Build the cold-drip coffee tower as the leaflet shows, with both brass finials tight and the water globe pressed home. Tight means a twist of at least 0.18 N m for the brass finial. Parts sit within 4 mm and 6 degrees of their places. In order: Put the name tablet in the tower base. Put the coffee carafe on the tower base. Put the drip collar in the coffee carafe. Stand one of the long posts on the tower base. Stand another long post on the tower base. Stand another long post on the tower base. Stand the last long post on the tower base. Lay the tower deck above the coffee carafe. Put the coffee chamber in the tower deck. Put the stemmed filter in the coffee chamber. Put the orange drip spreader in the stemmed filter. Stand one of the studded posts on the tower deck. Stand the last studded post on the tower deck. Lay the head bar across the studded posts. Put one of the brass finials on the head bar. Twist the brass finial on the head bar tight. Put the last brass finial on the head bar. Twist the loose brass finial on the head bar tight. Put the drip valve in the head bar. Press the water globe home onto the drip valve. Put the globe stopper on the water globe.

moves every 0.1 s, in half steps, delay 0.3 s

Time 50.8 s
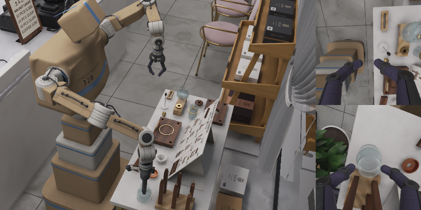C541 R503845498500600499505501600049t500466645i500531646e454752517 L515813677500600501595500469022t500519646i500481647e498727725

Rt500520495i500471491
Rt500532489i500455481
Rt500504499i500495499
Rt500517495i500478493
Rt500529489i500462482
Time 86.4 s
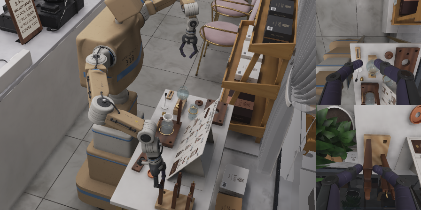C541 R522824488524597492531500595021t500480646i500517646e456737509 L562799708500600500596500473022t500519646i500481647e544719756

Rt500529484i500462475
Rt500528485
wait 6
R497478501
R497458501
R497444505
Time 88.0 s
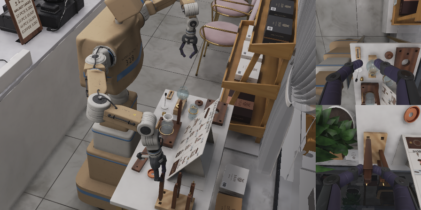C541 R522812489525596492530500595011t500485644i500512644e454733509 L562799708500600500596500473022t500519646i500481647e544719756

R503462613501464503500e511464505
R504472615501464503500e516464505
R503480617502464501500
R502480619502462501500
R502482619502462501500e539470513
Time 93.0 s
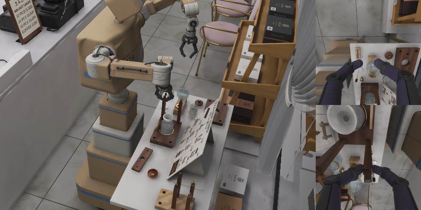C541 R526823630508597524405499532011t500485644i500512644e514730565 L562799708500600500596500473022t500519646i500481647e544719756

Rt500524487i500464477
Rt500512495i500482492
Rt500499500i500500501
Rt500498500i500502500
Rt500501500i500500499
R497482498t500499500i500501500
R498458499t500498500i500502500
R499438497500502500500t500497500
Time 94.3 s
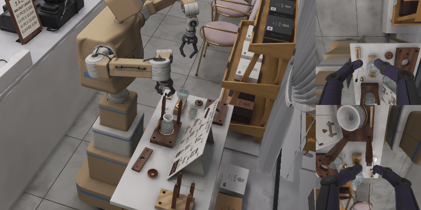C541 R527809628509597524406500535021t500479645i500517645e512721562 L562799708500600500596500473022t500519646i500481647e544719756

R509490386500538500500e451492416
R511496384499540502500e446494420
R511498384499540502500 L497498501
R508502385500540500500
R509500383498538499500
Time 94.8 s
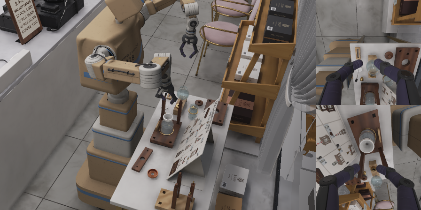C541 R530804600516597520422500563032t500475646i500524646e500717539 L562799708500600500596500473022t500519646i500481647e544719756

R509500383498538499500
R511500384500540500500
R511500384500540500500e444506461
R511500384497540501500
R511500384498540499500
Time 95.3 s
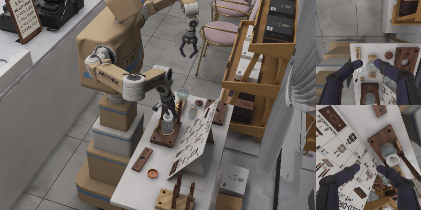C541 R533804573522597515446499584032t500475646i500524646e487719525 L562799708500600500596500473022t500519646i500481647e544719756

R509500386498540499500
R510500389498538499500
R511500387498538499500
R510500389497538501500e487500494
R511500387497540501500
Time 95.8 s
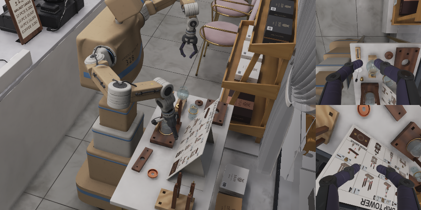C541 R537805543525597506479499598032t500475646i500524646e474722516 L562799708500600500596500473022t500519646i500481647e544719756

R512500385498540499500
R512506390498538499500
R510510400498536499500
R508516423498528499500
R506520449498518499500
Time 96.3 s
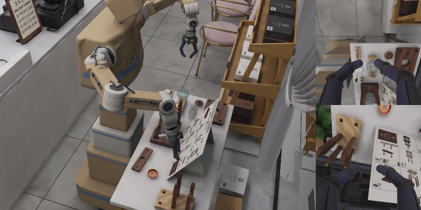C541 R540806513525597498513499599032t500475646i500524646e470723514 L562799708500600500596500473022t500519646i500481647e544719756

R504514474496510500500
hold
R499498502
hold
hold
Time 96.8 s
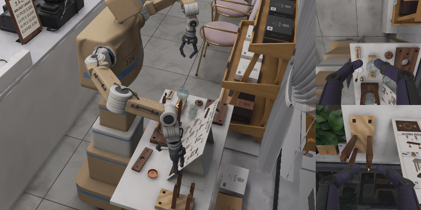C541 R542810498524597492531500595032t500475646i500524646e474727515 L562799708500600500596500473022t500519646i500481647e544719756

hold
R500516504501500498500
R501536506
R501550503
R501552503500500500500t500501500
R499540502t500508498i500490498
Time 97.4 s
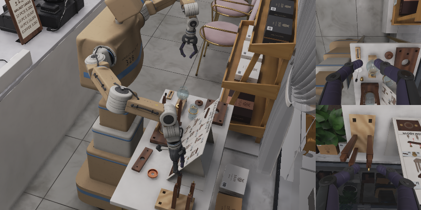C541 R542812498525597492531500595032t500475646i500524646e474728515 L562799708500600500596500473022t500519646i500481647e544719756

R496526502t500503500i500497500
R496510502t500510497i500486496
Rt500498501i500502501
Rt500498501
Rt500502500i500497500
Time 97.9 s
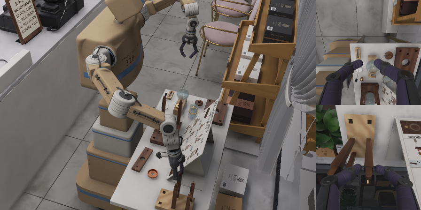C541 R542823498524597492531500595022t500480645i500519645e476734516 L562799708500600500596500473022t500519646i500481647e544719756

Rt500517493i500477490
Rt500528486i500461478
Rt500501500i500499500
Rt500512496i500482493
Rt500523488i500468481
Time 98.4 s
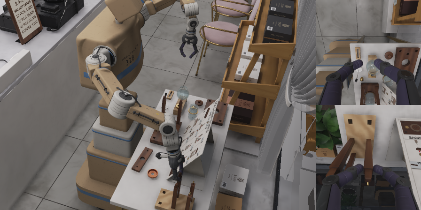C541 R542824498525597492531500595014t500484645i500514645e476734516 L562799708500600500596500473022t500519646i500481647e544719756

Rt500529484i500461474
Rt500529483i500460473
Rt500528484
hold
hold
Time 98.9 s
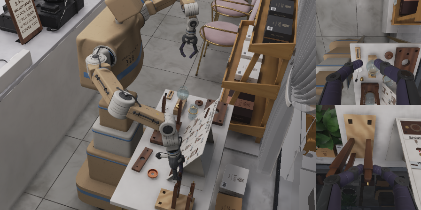C541 R542824498525597492531500595011t500485644i500513645e476734516 L562799708500600500596500473022t500519646i500481647e544719756

R497480501
R496462502
R494450510e494472499
R486452522e486468496
R472460549
R458472575502500501500
R451482590
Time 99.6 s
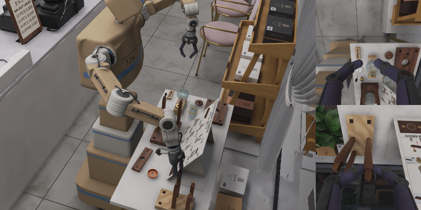C541 R542817499525596492531500595011t500485644i500513645e474731515 L562799708500600500596500473022t500519646i500481647e544719756

R448490599
R451494602
R454498605
R464498607
R475498609
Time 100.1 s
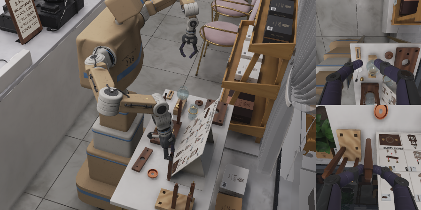C541 R531812519525596492531500595011t500485644i500513645e465727512 L562799708500600500596500473022t500519646i500481647e544719756

R490496611e573482531
R503496613
R514496610
R524498609e600476571
R531498606e597472583
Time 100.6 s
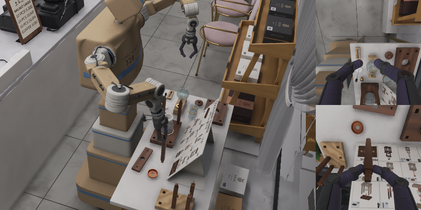C541 R525811550525596492531500595011t500485644i500513645e477724517 L562799708500600500596500473022t500519646i500481647e544719756

R534498601
R533502595
R529510586
R521516558
R511518535
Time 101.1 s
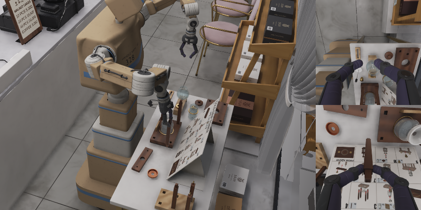C541 R532812574525597492531500595011t500485644i500513645e496720533 L562799708500600500596500473022t500519646i500481647e544719756

R503510514
hold
R497498501
hold
hold
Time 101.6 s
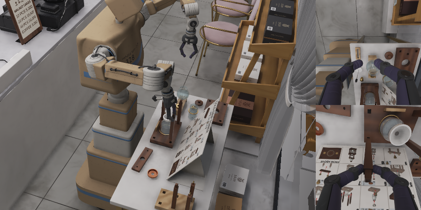C541 R537815585524597492531499595011t500485644i500513645e506723546 L562799708500600500596500473022t500519646i500481647e544719756

R497502498
R497506498501498498500
R497508498
R497508498
R497506498
R497504498
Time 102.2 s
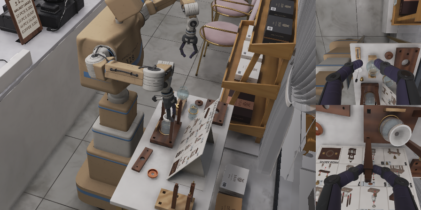C541 R537816586525597493531499595011t500485644i500513645e506724546 L562799708500600500596500473022t500519646i500481647e544719756

R498504499
R498506499
R497506501
R496506500
R497508498
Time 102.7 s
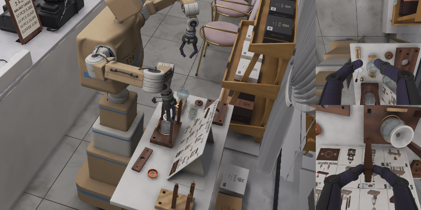C541 R537819585525597493530499595011t500485644i500513645e506726546 L562799708500600500596500473022t500519646i500481647e544719756

R497508498
R498508499
R497506501
R497506501
R497506501
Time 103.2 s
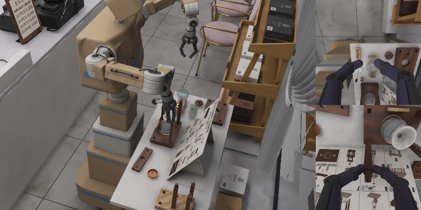C541 R537821585525597493530499595011t500485644i500513645e507728546 L562799708500600500596500473022t500519646i500481647e544719756

R497504498
hold
hold
Rt500526486i500462475
Rt500513495i500479491
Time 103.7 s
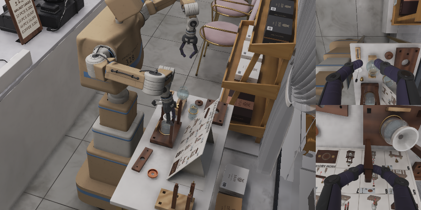C541 R537823586525597493530499595011t500486644i500513645e507729546 L562799708500600500596500473022t500519646i500481647e544719756

Rt500499500i500500501
Rt500498500i500502500
Rt500498500i500502500
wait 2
R497484501t500497500i500503500
R497462501e498468503
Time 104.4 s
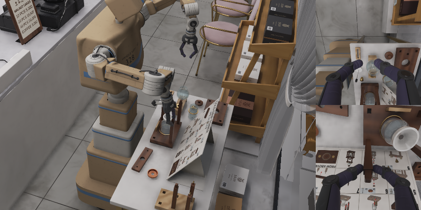C541 R537823585525597493530499595017t500482645i500516645e507729546 L562799708500600500596500473022t500519646i500481647e544719756

R498442499i500503500
R499430497i500503500
R497424479t500497501i500505501e474436481
R496422453t500496501i500505501
R498434423
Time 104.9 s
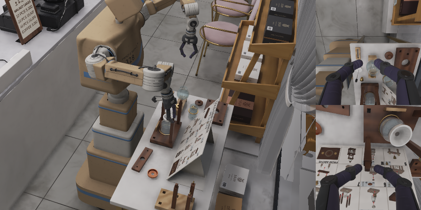C541 R537815586526596493530499595023t500479645i500519645e506724546 L562799708500600500596500473022t500519646i500481647e544719756

R497458402
R498482388
R498496386i500501500
R497502387
R498504386e440516453
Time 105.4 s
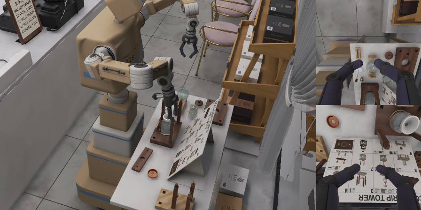C541 R537800566525597494530498595031t500476646i500524646e491713530 L562799708500600500596500473022t500519646i500481647e544719756

R498506386e445512464
R498506386
R498506386
R498506386497500501500
R498506386
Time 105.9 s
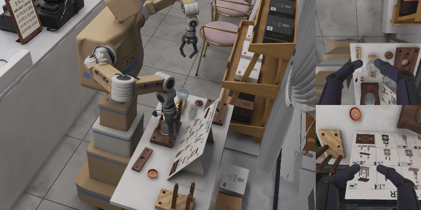C541 R537802539525597494530498595032t500476646i500524646e477716519 L562799708500600500596500473022t500519646i500481647e544719756

R498506386
R498508388
R500510387
R499512391
R499514403
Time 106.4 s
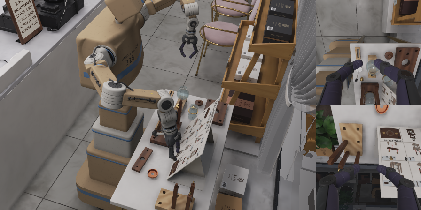C541 R537804510524597494530498595032t500476646i500524646e468720514 L562799708500600500596500473022t500519646i500481647e544719756

R500518425
R501522449
R499516476
hold
hold
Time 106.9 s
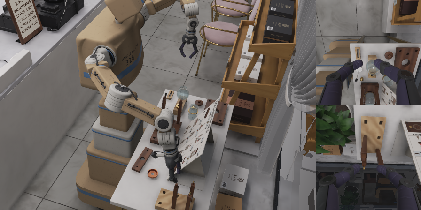C541 R537809485524597494530498595032t500476646i500524646e473725515 L562799708500600500596500473022t500519646i500481647e544719756

R500498504498502499500
hold
hold
R497500501
R496516502500506500500
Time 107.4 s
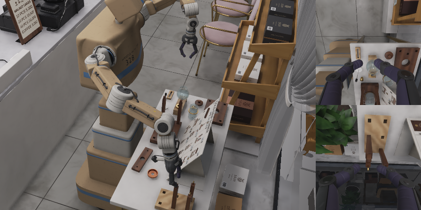C541 R537811483525597493531499595032t500476646i500524646e474727516 L562799708500600500596500473022t500519646i500481647e544719756

R498534503500510500500
R500548504498510499500
R498550503t500503500i500497500
R498538503t500507498i500489497
R499524502500500500500t500502500i500497500
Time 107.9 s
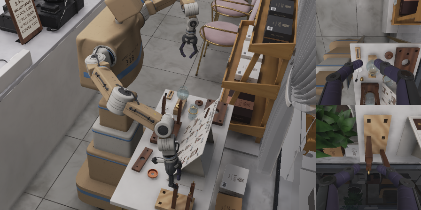C541 R537816483524597492535499594032t500476646i500524646e475729516 L562799708500600500596500473022t500519646i500481647e544719756

R497510501t500509498i500487496
Rt500498501i500503501
hold
Rt500502500i500497500
R498498503t500517494i500477491
